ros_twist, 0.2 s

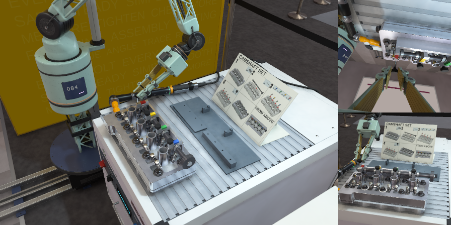R 549 218 224, 0 -82 -57, 100 0 0, 24. Camera 1572 -217 995, -67 39 -63, 50 87 0

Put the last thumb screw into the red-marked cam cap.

twist: {linear: {x: 0.000, y: 0.000, z: -0.014}, angular: {x: 0.00, y: 0.00, z: 0.00}}
gripper: {position: 0.000}
